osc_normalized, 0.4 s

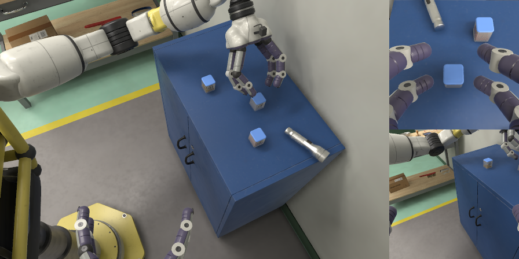R 445 -115 255, 18 96 -23, 97 -20 -10, 202, tips 29 -117 235, 29 116 235, -29 116 235, -29 -116 235. L 908 290 114, 15 -71 -68, -98 -21 0, 70, tips 29 48 235, 29 -48 234, -29 -48 235, -29 47 234. Camera 551 -269 951, 10 46 -88, 98 -21 0

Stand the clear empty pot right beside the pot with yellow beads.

[0.000, 0.000, 0.000, 0.000, 0.000, 0.000, -1.00, 0.000, 0.000, 0.000, 0.000, 0.000, 0.000, 0.000, 0.000, 0.000, 0.000, 0.000, 0.000, 0.036, -0.121, -0.222, -0.015, -0.009, 0.026, 0.30, 0.000, 0.000, 0.000, 0.000, 0.000, 0.000, 0.000, 0.000, 0.000, 0.000, 0.000, 0.000]
